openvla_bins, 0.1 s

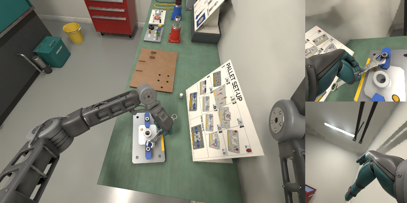R 199 -359 96, -13 -61 78, 5 -79 -61, 96, tips 15 -12 123, 21 106 124, 4 106 125, -13 107 122. L 47 141 637, 2 53 85, -74 -56 37, 12, tips 16 -32 124, 24 -59 126, 7 -60 125, -10 -43 56. Base. Head 6 60. Camera 1597, 0 -50 -87

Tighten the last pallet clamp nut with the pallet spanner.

128 128 128 128 128 128 255 128 128 128 128 128 128 128 128 128 128 128 128 128 130 128 128 128 128 1 128 128 128 128 128 128 128 128 128 128 128 128 128 128 128 128 128
